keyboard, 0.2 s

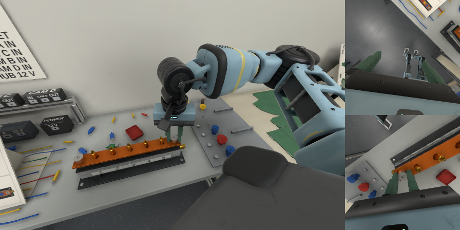R 5 336 288, 0 100 -1, -100 0 3, 23. L -399 149 -60, 0 100 0, 77 0 64, 110. Base. Head -40 40. Camera 441, 0 64 77, 100 0 0

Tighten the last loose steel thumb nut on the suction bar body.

R> e7 l1 x10
